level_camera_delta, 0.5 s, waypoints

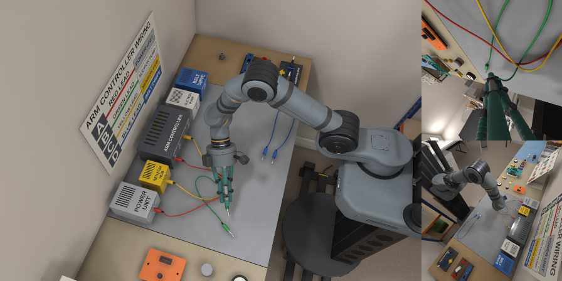R 46 1087 403, 10 72 -69, -10 70 71, 16. Camera 1963, -1 86 51, 100 1 0

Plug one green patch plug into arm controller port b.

R475493551500561500492
